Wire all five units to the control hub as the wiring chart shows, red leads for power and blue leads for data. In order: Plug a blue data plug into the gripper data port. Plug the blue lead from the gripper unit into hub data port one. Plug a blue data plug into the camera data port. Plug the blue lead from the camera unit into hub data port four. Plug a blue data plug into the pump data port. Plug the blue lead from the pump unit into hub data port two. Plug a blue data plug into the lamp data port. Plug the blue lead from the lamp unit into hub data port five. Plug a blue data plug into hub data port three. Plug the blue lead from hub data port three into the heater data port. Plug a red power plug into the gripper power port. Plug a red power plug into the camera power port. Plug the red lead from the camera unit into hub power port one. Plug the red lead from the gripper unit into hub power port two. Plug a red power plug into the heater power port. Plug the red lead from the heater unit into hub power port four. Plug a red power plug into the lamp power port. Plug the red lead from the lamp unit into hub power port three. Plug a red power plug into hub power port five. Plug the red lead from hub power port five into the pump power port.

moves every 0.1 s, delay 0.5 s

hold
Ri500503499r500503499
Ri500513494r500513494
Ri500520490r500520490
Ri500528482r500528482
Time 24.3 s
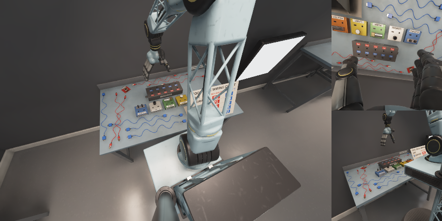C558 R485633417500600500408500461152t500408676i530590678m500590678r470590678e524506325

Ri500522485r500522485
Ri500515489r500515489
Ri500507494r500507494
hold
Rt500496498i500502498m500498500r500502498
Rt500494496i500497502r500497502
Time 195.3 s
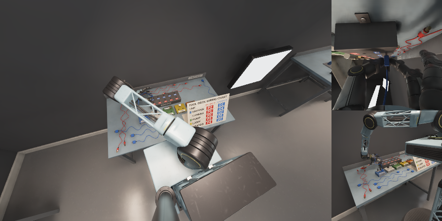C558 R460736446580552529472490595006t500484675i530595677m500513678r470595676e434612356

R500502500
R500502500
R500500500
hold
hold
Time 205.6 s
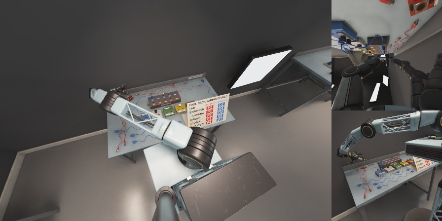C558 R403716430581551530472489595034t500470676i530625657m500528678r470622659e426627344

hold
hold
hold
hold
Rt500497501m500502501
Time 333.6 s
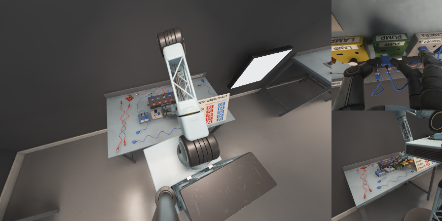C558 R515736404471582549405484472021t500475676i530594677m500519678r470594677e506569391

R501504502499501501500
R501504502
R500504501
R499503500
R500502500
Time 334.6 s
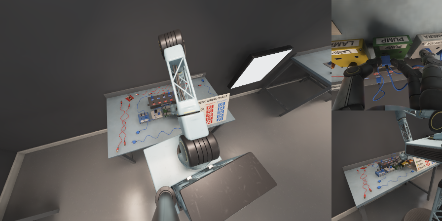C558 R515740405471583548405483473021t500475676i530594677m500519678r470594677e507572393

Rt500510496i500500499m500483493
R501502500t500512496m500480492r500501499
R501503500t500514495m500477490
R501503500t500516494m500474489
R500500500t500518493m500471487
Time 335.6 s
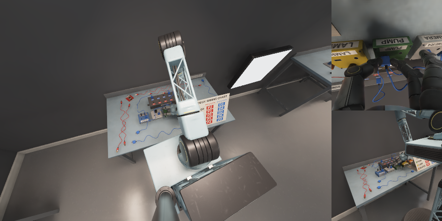C558 R515741405471583548405483473017t500478675i530594676m500517678r470595676e507574394

Rt500519492m500469485
Rt500517493m500472487r500499500
Rt500512496i500498501m500480492r500498501
Rt500509497m500484494
R500501500t500511496i500499501m500481492
R500502500t500514495i500501500m500477490r500501500
R500503500t500516494m500474489
R500503500t500518493m500471487
R500504500t500520492m500469485
R500504501
R500504501
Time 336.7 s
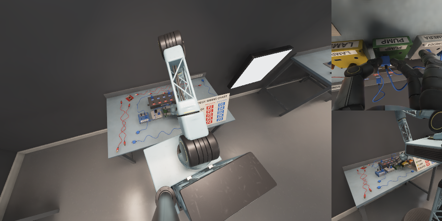C558 R515741404471583548405483473017t500477675i530593677m500517678r470593677e506573394

hold
R500504500
R500505500
hold
R500505501
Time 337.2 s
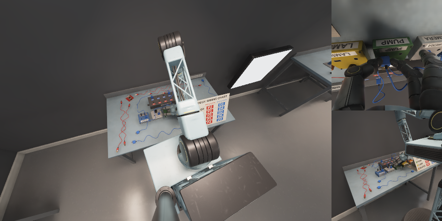C558 R515742404471583548405483473016t500478675i530594677m500517678r470594677e506574394

R500506501
R500506501
R500506501
hold
R500507500
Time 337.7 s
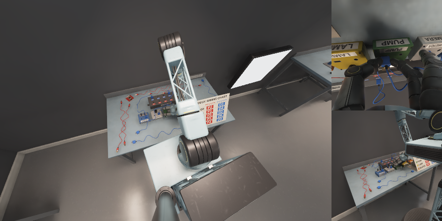C558 R515742404471583548405483473016t500478675i530594677m500517677r470594677e506575394

R500508500
R500508500
R500500500500500500500
R500500500499500500500
hold
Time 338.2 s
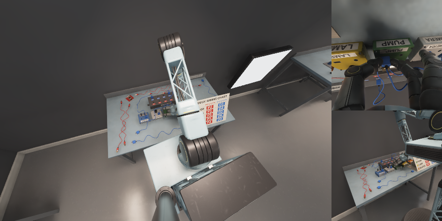C558 R515743405471583548405483473016t500478675i530594677m500518677r470594677e506576395

hold
hold
hold
R500500500499501500500
Rt500513495i500507496m500476490r500507496
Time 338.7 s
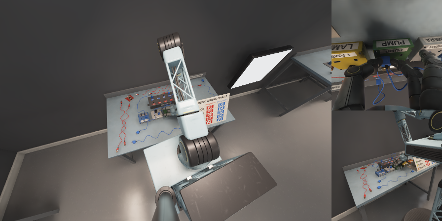C558 R515742404472583548405483473016t500478675i530594677m500518678r470594677e506576394

Rt500502499i500519490m500494497r500517491
R500499499t500493501i500521488m500508500r500523486
R501496496499500499500t500492501i500516490m500511500r500520487
R503492491497500498500t500491501i500514489m500511501r500515488
R504488485495499496500t500495501i500511491m500506501r500510492
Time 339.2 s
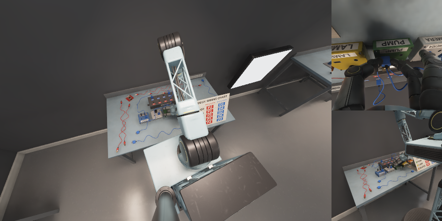C558 R515743404472583548405483473016t500478675i530594677m500518678r470594677e506575394

R504486480494499493500t500498500m500502500
R502484477492500491500m500499500
R499484475490500490500
R498484475489499489500
R498486477490499490500
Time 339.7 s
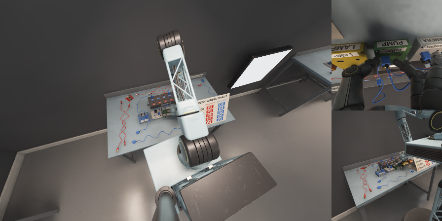C558 R516740401474585545405484474035t500470676i530619662m500528678r470621660e505572393

R498489481492500492500
R499492487494500494500
R500495493496500496500
hold
hold
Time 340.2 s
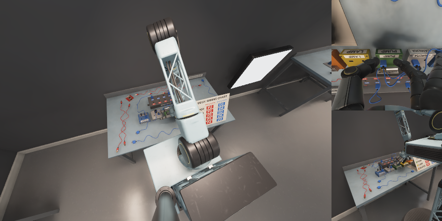C558 R517732389488594531404496474035t500469676i530625657m500528678r470625657e496558382

hold
hold
R492500496499503501500
R484500492497506501500
R476500488496509501500
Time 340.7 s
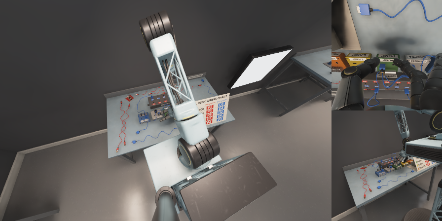C558 R517729384495597524403501474035t500469676i530625657m500528678r470625657e491550375

R470500485495511502500
R466499483494512503500
R464499482493513503500
R463500481492514503500
R463500481492514503500
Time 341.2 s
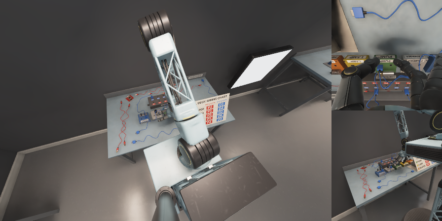C558 R512729381495598521402499480035t500469676i530625657m500528678r470625657e490550373

R463500481493514503500
R463500481493514503500
R463500482492514503500
R464501485492513504500
R467503488493514504500
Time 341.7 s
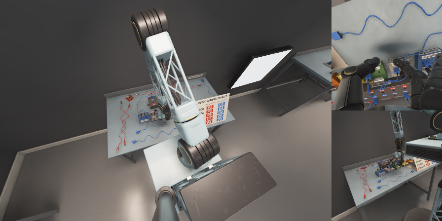C558 R495729373495599512400495502035t500469676i530625657m500528678r470625657e486546368

R469506491493514504500
R469507492493514503500
R470508493492514503500
R470508492493514504500
R471508492493514504500
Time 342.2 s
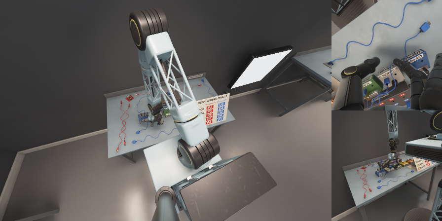C558 R476730363492600501405492529035t500469676i530625657m500528678r470625657e485545367

R471508493493514504500
R470507492493514504500
R470507492493514504500
R470508492493513503500
R473513493494512503500
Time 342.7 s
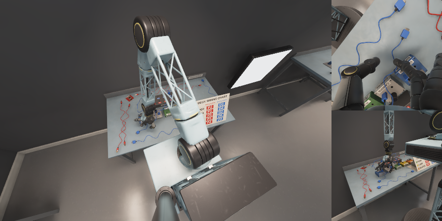C558 R457734357485598491418493556035t500469676i530625657m500528678r470625657e486551372

R477518493495510503500
R483519495496507503500
R488517497497505502500
R494510498
R498504499
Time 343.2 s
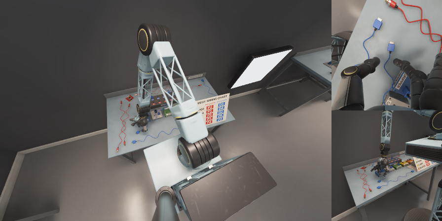C558 R442737354478596484433497574035t500469676i530625657m500528678r470625657e487560379

hold
hold
hold
hold
R500503501
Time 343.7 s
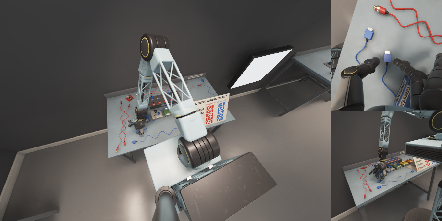C558 R434746351473594481443500582035t500469676i530625657m500528678r470625657e487572386

R500506501
R500509501
R500510501
R501509502
R501507502
hold
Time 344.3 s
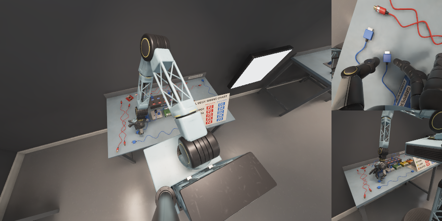C558 R434746351472594481443500582035t500469676i530625657m500528678r470625657e487573386

hold
hold
R500500500
R500501500
R500502500
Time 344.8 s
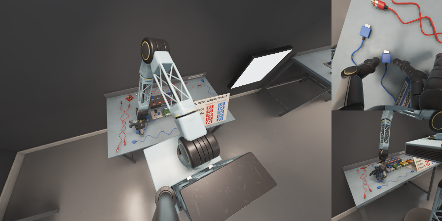C558 R434751352472594481443500582035t500469676i530625657m500528678r470625657e486577388

R500502500
R500502500
R500502500
R500502500
R500500500
hold
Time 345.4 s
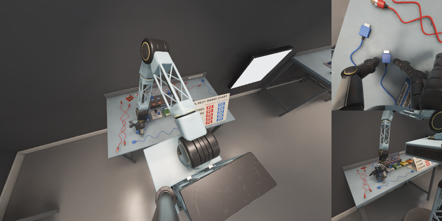C558 R434752352472594481443500582035t500469676i530625657m500528678r470625657e486578389

hold
hold
hold
hold
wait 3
Rt500503500m500496500
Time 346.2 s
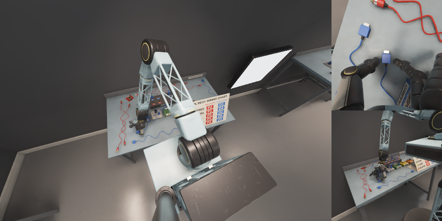C558 R434752352472594481443500582035t500470676i530625657m500528678r470625657e486579389

Rt500505500m500495500
Rm500495500
Rt500505500m500495500
Rt500504500m500495500
Rt500504500m500495500
Rt500501500m500498499
R500500500t500503499i500497503m500494498r500497502
Rt500505498i500493506m500491496r500493506
Rr500493506
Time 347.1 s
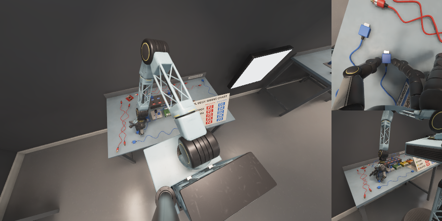C558 R434752352473594481443500582024t500474676i530625657m500522678r470625657e486579389

Ri500492506m500492497r500492506
Rt500504499i500492506m500496499r500492506
Rt500503499i500492505r500492506
Ri500494504r500493505
Rr500496502
R500497500r500499500
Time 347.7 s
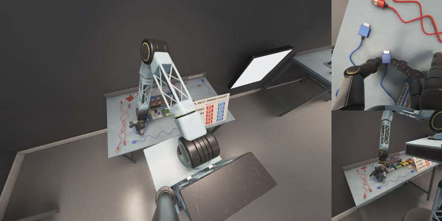C558 R434752352473594481443500582021t500475676i530619662m500520678r470620661e486579389

R500491500500499500500
R500483500500498500500
R500477500500497500500
R501477505500495500500
R501481512500492500500
